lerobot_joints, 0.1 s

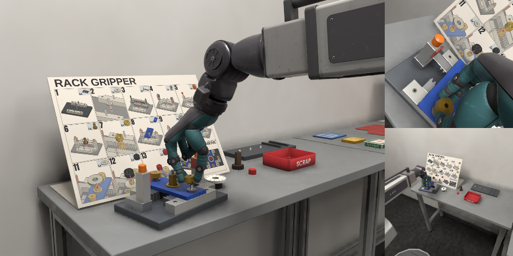R joints 1 84 56 9 -58 -18, 651 28 77, -17 -4 -99, 95 25 -17, 17, tips 14 30 122, 24 61 122, 6 62 122, -8 28 65, -17 31 56. Torso joints 713. Camera 165 490 280, 71 -69 -16, -70 -72 -1
{"j1.pos": 0.8, "j2.pos": 83.6, "j3.pos": 56.4, "j4.pos": 8.5, "j5.pos": -57.7, "j6.pos": -18.0, "grip.pos": 18, "thumb_x.pos": 13.6, "thumb_y.pos": 29.8, "thumb_z.pos": 121.8, "index_x.pos": 23.7, "index_y.pos": 60.6, "index_z.pos": 122.5, "middle_x.pos": 6.1, "middle_y.pos": 62.4, "middle_z.pos": 122.4, "ring_x.pos": -7.7, "ring_y.pos": 28.4, "ring_z.pos": 64.5, "little_x.pos": -16.7, "little_y.pos": 31.1, "little_z.pos": 56.5, "t1.pos": 713.2}

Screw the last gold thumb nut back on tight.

{"j1.pos": 0.9, "j2.pos": 83.5, "j3.pos": 55.7, "j4.pos": 8.4, "j5.pos": -57.8, "j6.pos": -18.2, "grip.pos": 2, "thumb_x.pos": 16.0, "thumb_y.pos": 47.5, "thumb_z.pos": 115.7, "index_x.pos": 22.3, "index_y.pos": 52.2, "index_z.pos": 120.4, "middle_x.pos": 5.9, "middle_y.pos": 53.8, "middle_z.pos": 118.8, "ring_x.pos": -7.9, "ring_y.pos": 28.4, "ring_z.pos": 63.0, "little_x.pos": -16.2, "little_y.pos": 31.2, "little_z.pos": 57.2, "t1.pos": 713.2}
